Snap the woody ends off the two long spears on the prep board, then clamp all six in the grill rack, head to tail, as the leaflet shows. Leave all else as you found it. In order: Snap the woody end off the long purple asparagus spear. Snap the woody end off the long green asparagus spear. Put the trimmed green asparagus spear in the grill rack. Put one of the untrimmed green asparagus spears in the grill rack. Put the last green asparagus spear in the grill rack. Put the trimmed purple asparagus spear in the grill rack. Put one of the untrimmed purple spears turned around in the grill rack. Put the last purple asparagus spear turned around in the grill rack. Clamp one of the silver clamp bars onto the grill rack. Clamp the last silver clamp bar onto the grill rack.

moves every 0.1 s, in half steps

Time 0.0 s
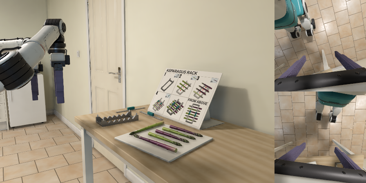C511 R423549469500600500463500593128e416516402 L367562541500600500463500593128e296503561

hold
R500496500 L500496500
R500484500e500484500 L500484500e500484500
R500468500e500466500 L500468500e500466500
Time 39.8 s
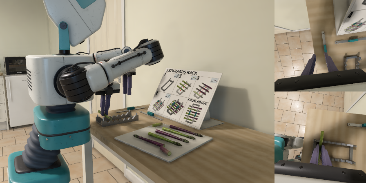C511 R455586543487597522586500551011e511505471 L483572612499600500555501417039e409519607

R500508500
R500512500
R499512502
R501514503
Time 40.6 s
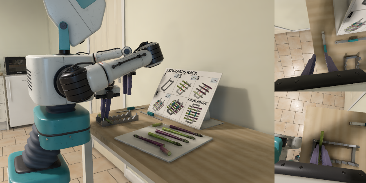C511 R455591543487597522586500551011e511507473 L483572612499600500555501417039e409519607

hold
hold
R500500500500500500515
hold
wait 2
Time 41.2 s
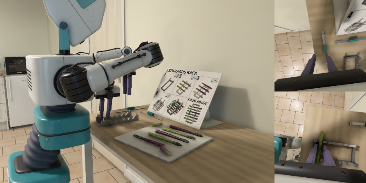C511 R455591543487597522586500551026e511507473 L483572612499600500555501417039e409519607

hold
hold
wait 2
R500492500
R500482500
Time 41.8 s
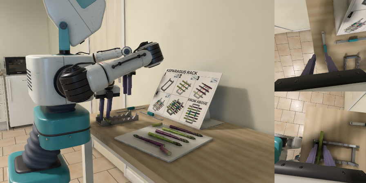C511 R455590543487597522586500551026e511507473 L483572612499600500555501417039e409519607

R502474501
R503472499
R501476498e496484492
R500482500
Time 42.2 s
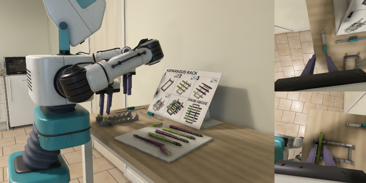C511 R455585543487597522586500551026e511504471 L483572612499600500555501417039e409520607

R505488497
R511494493
R517498485498498499500
R522500478496496499505
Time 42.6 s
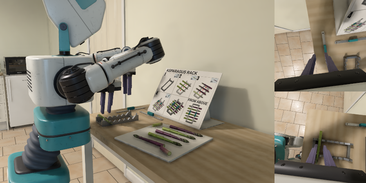C511 R457583541487597522586500552026e512503469 L483572612499600500555501417039e409520607

R529500469
R537500463497498497500
R545498458495496496500
R549498453495494496500
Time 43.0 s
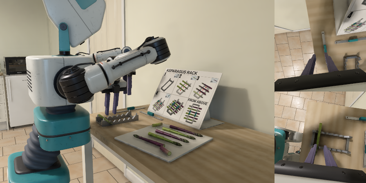C511 R465582533488597519584500554031e517503461 L483572612499600500555501417039e409520607

R555500446494494498500
R560500444492496498500
R562500442493496496500
R563500440494494494500e517498434
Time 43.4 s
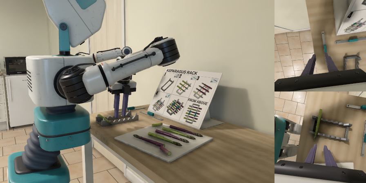C511 R478582521490598515582500557031e522504447 L483572612499600500555501417039e409520607

R566502437493494496500 Le496494499
R567502435493494496505
R565500435493494496500
R565498433493494496500e505502430
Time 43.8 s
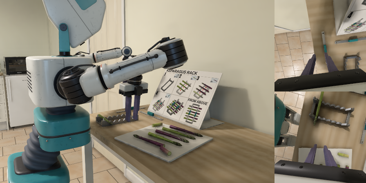C511 R493583507492599510579500561036e525506431 L483572612499600500555501417039e409519607

R565496435493494496500
R566496439494494494500
R562498442494494494500
R559500445493494496500
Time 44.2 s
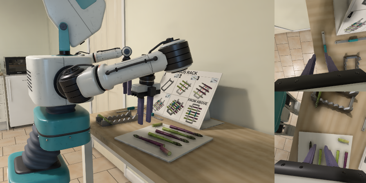C511 R507582493495600506576500565036e525507416 L483572612499600500555501417039e409519607

R556502451495496496500
R550506455495496496500
R544510460495496496500e493504468
R541512463495496496500
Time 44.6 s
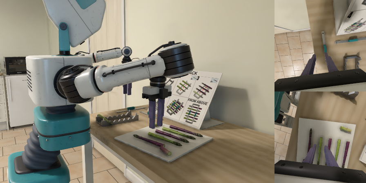C511 R519583483498600502574500567036e524510406 L483572612499600500555501417039e409519607

R535514469
R527516473497498497500
R519516481
R510514488
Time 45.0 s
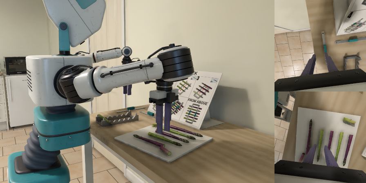C511 R525586477499600500573500569036e523512402 L483572612499600500555501417039e409519607

R506514495
R503516499
R500518500
R498518499
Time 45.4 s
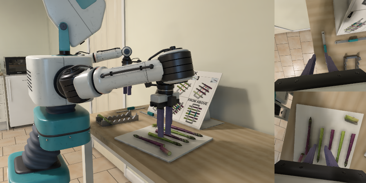C511 R526590476499600500573500569036e523514401 L483572612499600500555501417039e409519607

R498518499
R500516500
R500512500
R500508500
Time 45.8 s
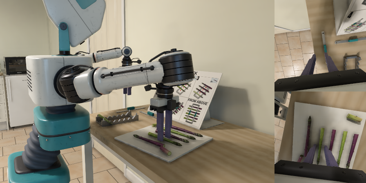C511 R526593476500600500573500569036e524515402 L483572612499600500555501417039e409519607

hold
hold
R500500500501500498494
hold
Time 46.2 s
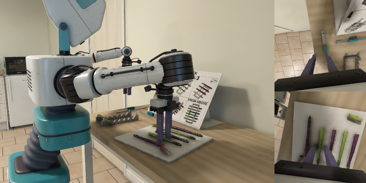C511 R526594476500600500573500569036e524515402 L483572612499600500555501417039e409519607

hold
hold
hold
R500500500499500502494
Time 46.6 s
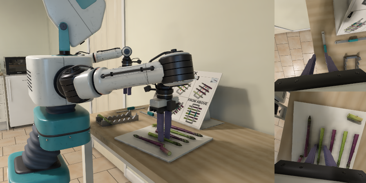C511 R526594476500600500573499569030e524515401 L483572612499600500555501417039e409519607

hold
R500500500500500500494
hold
R502500501500500500494
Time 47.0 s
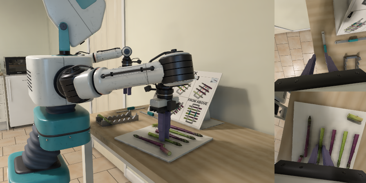C511 R526594476500600500573500569018e524515402 L483572612499600500555501417039e409519607

hold
R500500500500500500496
hold
R500500500500500500497
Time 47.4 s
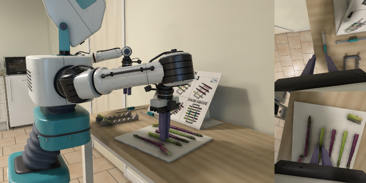C511 R526594476500600500573500569011e524515402 L483572612499600500555501417039e409519607

R500500500500500500497
R500500500500500500497
R500500500500500500504
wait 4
R500486500
R500470500
R498462499
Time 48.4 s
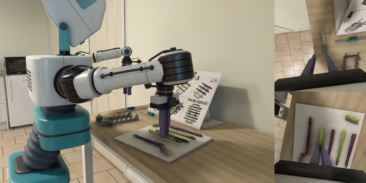C511 R526590476500600500573500569011e523514401 L483572612499600500555501417039e409519607

R498460499e494478498
R500464500
R499472502
R496484505
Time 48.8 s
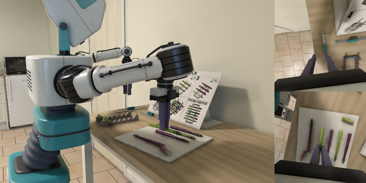C511 R525582476500600500573500569011e522511401 L483572612499600500555501417039e409519607

R493492510
R486496519
R478498529500502500500
R471498539500504500500
